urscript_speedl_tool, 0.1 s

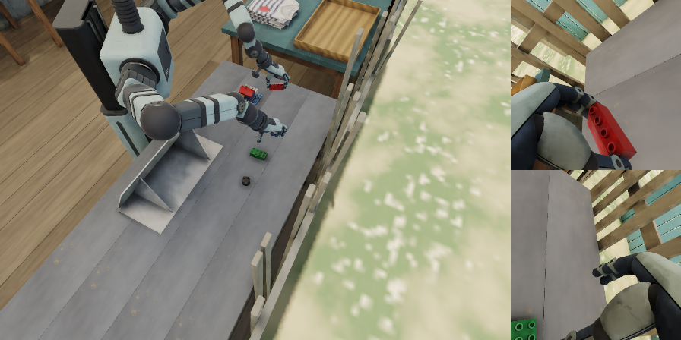R 63 819 639, 0 100 0, 92 0 38, 78, tips 13 -6 104, 20 85 105, 5 85 105, -8 34 55. L 98 852 944, 1 100 0, -100 1 -6, 57, tips 13 -6 104, 20 -76 105, 5 -76 105, -9 -36 47. Base. Camera 945, 1 86 52, 100 -1 0

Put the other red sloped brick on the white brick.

speedl(in_tool([0.000, 0.000, 0.000, 0.00, 0.00, 0.00]), a=5) # right
rq_move(7) # right
set_thumb([0.000, 0.000, 0.000]) # right
set_index([0.000, 0.000, 0.000]) # right
set_middle([0.000, 0.000, 0.000]) # right
set_ring([0.000, 0.000, 0.000]) # right
speedl(in_tool([-0.035, 0.253, -0.073, 0.01, 0.01, 1.18]), a=5) # left
rq_move(119) # left
set_thumb([0.000, 0.000, 0.000]) # left
set_index([0.000, 0.000, 0.000]) # left
set_middle([0.000, 0.000, 0.000]) # left
set_ring([0.000, 0.000, 0.000]) # left
set_base([0.000, 0.000, 0.00])
